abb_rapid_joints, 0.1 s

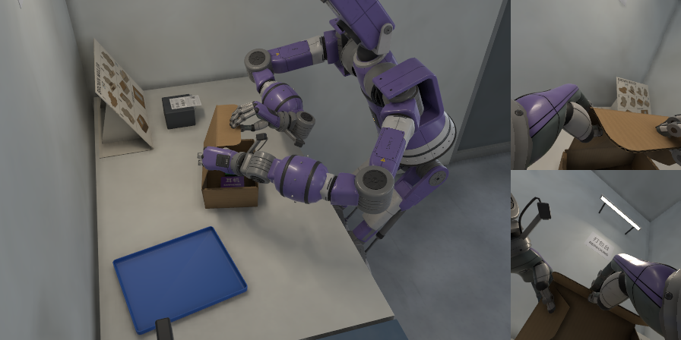R joints 108 15 -110 120 -37 -115 98, 522 33 235, 95 -1 -30, 30 -4 95, 0, tips 17 39 124, 22 51 124, 8 52 126, -13 52 122. L joints 94 55 -71 97 106 -19 24, 608 87 188, 5 -83 -55, -96 11 -25, 2, tips 13 -35 124, 19 -51 124, 5 -52 123, -12 -54 121. Torso joints 382. Base. Camera 758 1210 1063, -19 -74 -64, -97 25 0
T_ROB_R: MoveAbsJ [108.2,14.9,-110.1,120.3,-37.4,-114.8,98.3], vmax, fine, tool0;
T_ROB_R: g_MoveTo 0.0;
T_ROB_R: Set_thumb [16.5,39.4,123.7];
T_ROB_R: Set_index [21.8,51.2,124.4];
T_ROB_R: Set_middle [7.7,52.5,125.7];
T_ROB_R: Set_ring [-12.7,51.9,121.6];
T_ROB_L: MoveAbsJ [94.3,54.5,-70.6,96.7,106.1,-19.2,24.0], vmax, fine, tool0;
T_ROB_L: g_MoveTo 1.8;
T_ROB_L: Set_thumb [12.8,-34.8,124.2];
T_ROB_L: Set_index [19.1,-50.7,124.2];
T_ROB_L: Set_middle [4.8,-52.4,122.8];
T_ROB_L: Set_ring [-11.7,-54.4,120.8];
Set_torso [382.4];
Set_base [0.0,0.0,0.0];

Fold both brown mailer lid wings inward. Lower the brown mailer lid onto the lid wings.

T_ROB_R: MoveAbsJ [103.4,14.5,-112.9,113.8,-48.3,-113.5,98.6], vmax, fine, tool0;
T_ROB_R: Set_thumb [21.4,79.0,100.0];
T_ROB_R: Set_index [18.7,31.4,113.5];
T_ROB_R: Set_middle [4.7,37.6,118.1];
T_ROB_R: Set_ring [-11.6,46.3,119.3];
T_ROB_L: MoveAbsJ [94.8,54.5,-71.0,96.6,105.7,-19.1,24.8], vmax, fine, tool0;
T_ROB_L: g_MoveTo 0.0;
T_ROB_L: Set_thumb [22.8,-74.8,103.2];
T_ROB_L: Set_index [19.8,-34.1,116.0];
T_ROB_L: Set_middle [5.0,-37.8,113.5];
T_ROB_L: Set_ring [-10.9,-46.7,117.1];
Set_base [0.0,0.2,0.0];
